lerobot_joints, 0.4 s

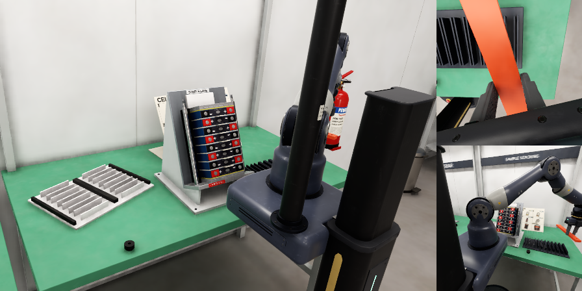R joints 59 65 48 2 71 -74, 373 -513 184, 0 7 -100, 24 -97 -7, 36. Torso joints 589. Base. Camera -502 746 704, 71 -58 -40, -60 -80 8
{"j1.pos": 59.4, "j2.pos": 64.8, "j3.pos": 48.3, "j4.pos": 2.3, "j5.pos": 70.5, "j6.pos": -74.3, "grip.pos": 32, "t1.pos": 589.3, "forward.pos": 0.0, "left.pos": 0.0, "turn_left.pos": 0.0}

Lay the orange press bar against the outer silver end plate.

{"j1.pos": 55.3, "j2.pos": 56.7, "j3.pos": 52.3, "j4.pos": 3.5, "j5.pos": 77.1, "j6.pos": -78.1, "grip.pos": 0, "t1.pos": 589.4, "forward.pos": 0.1, "left.pos": 0.0, "turn_left.pos": 0.0}
